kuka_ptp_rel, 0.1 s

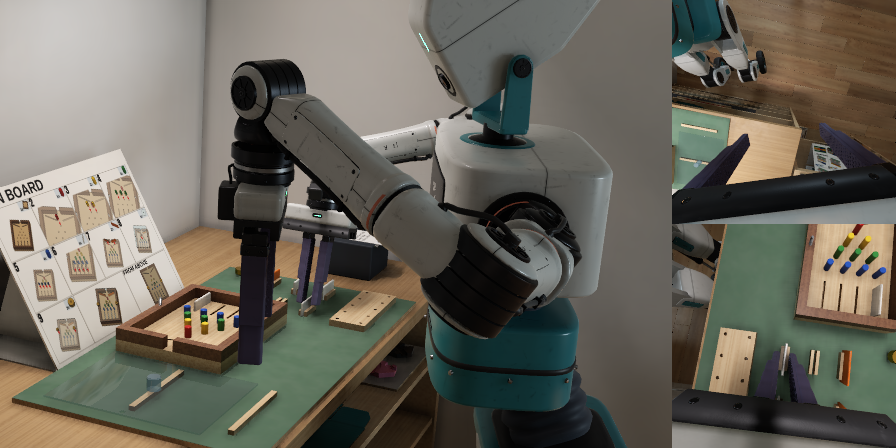R joints 83 101 -97 112 -80 69 -63, 321 -449 38, 9 24 -97, 94 -35 0, 17. L joints 122 72 -90 110 -69 115 -137, 359 361 289, 0 0 -100, 0 100 0, 128. Torso joints 330. Base. Camera 280 1494 733, 0 -96 -27, -100 -2 7

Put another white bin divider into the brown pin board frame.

R: GRIP(0.0)
